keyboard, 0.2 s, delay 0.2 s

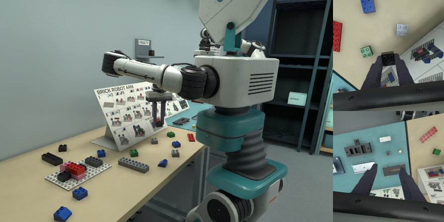R 220 146 1336, 0 100 0, -76 0 -65, 57. L -29 354 1106, 0 100 1, -90 1 -43, 30. Base. Camera 438, 1 25 97, 100 -4 0

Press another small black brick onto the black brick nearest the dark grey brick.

L> a34 s46 e8 x30
